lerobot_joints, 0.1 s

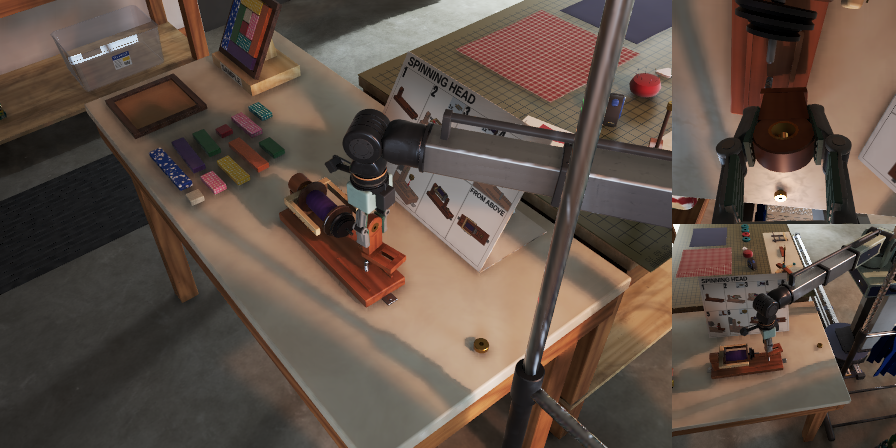R joints -36 93 199 192 0 -93 24, 736 502 121, 0 0 -100, 22 -98 0, 39. Torso joints 655. Camera 8 1016 1011, 62 -37 -70, -57 -82 -7
{"j1.pos": -36.2, "j2.pos": 93.0, "j3.pos": 199.2, "j4.pos": 191.7, "j5.pos": -0.2, "j6.pos": -93.0, "j7.pos": 23.6, "grip.pos": 41, "t1.pos": 655.0}

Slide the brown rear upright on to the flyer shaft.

{"j1.pos": -36.2, "j2.pos": 92.5, "j3.pos": 212.2, "j4.pos": 204.9, "j5.pos": 0.4, "j6.pos": -92.1, "j7.pos": 35.3, "grip.pos": 31, "t1.pos": 655.0}
